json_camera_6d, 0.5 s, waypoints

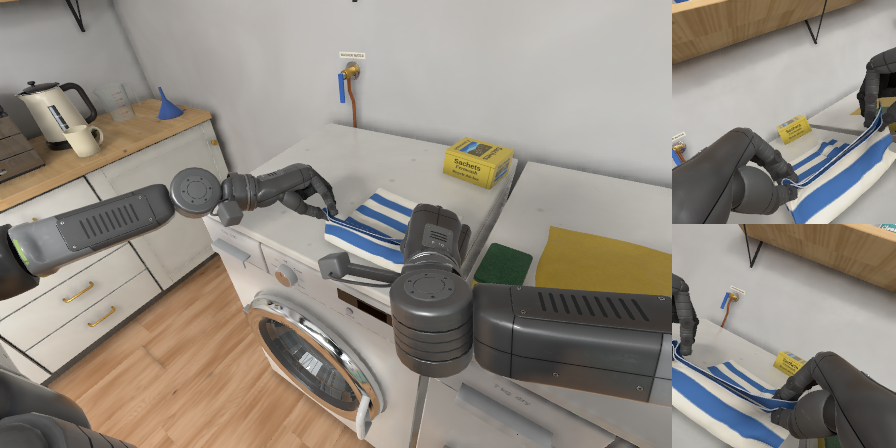R 120 28 493, 8 23 97, 33 -92 19, 0, tips 14 39 125, 24 50 126, 7 51 126, -10 43 56, -22 42 51. L -14 -25 578, 65 50 57, -60 80 -1, 0, tips 15 -39 126, 23 -50 125, 8 -50 127, -10 -43 56, -22 -42 51. Head 36 32. Camera 425, -9 -77 -63
{"right": {"position": [0.120, 0.028, 0.493], "rotation": [-0.939, -0.310, 0.148, 0.335, -0.923, 0.188], "gripper": 0.000, "thumb": [0.014, 0.039, 0.125], "index": [0.024, 0.050, 0.126], "middle": [0.007, 0.051, 0.126], "ring": [-0.010, 0.043, 0.056], "little": [-0.022, 0.042, 0.051]}, "left": {"position": [-0.014, -0.025, 0.578], "rotation": [0.455, 0.335, -0.825, -0.605, 0.796, -0.011], "gripper": 0.000, "thumb": [0.015, -0.039, 0.126], "index": [0.023, -0.050, 0.125], "middle": [0.008, -0.050, 0.127], "ring": [-0.010, -0.043, 0.056], "little": [-0.022, -0.042, 0.051]}, "head": [0.634, 0.552]}

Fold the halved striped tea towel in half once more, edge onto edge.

{"right": {"position": [0.092, 0.096, 0.492], "rotation": [-0.939, -0.291, 0.183, 0.320, -0.933, 0.161], "gripper": 0.000, "thumb": [0.017, 0.061, 0.117], "index": [0.021, 0.040, 0.122], "middle": [0.006, 0.041, 0.121], "ring": [-0.010, 0.043, 0.056], "little": [-0.022, 0.042, 0.050]}, "left": {"position": [-0.041, 0.044, 0.576], "rotation": [0.425, 0.378, -0.822, -0.603, 0.796, 0.055], "gripper": 0.000, "thumb": [0.017, -0.062, 0.117], "index": [0.022, -0.042, 0.121], "middle": [0.005, -0.038, 0.120], "ring": [-0.010, -0.043, 0.056], "little": [-0.021, -0.041, 0.052]}, "head": [0.632, 0.552]}
